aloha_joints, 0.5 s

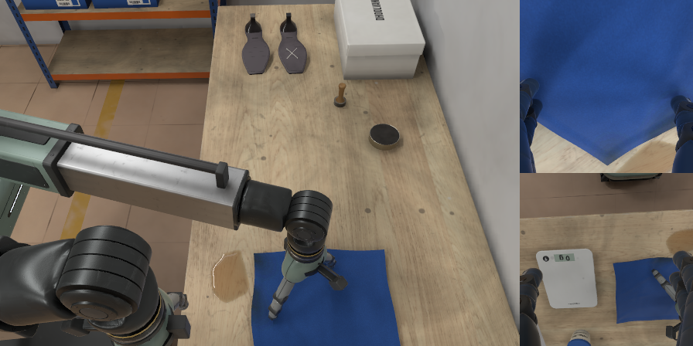R joints 4 114 95 0 -114 -94, 521 -201 257, 0 0 -100, 0 100 0, 126, tips 0 -75 146, 12 74 147, -12 74 147. L joints -15 88 260 0 -88 60, 707 -3 28, 0 0 -100, -70 -71 0, 126, tips 0 75 145, 12 -74 147, -12 -74 147. Torso joints 635. Camera 655 -358 829, -3 62 -79, 100 1 -3
[-0.258, 1.537, 0.260, 0.000, -1.539, 1.047, 1.00, 0.000, 0.075, 0.145, 0.012, -0.074, 0.147, -0.012, -0.074, 0.147, 0.065, 1.983, 0.095, 0.000, -1.983, -1.637, 1.00, 0.000, -0.075, 0.146, 0.012, 0.074, 0.147, -0.012, 0.074, 0.147, 0.635]

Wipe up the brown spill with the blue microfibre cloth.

[-0.258, 1.529, 0.260, 0.000, -1.531, 1.047, 1.00, 0.000, 0.075, 0.145, 0.012, -0.074, 0.147, -0.012, -0.074, 0.147, 0.065, 1.983, 0.095, 0.000, -1.983, -1.637, 1.00, 0.000, -0.075, 0.146, 0.012, 0.074, 0.147, -0.012, 0.074, 0.147, 0.635]
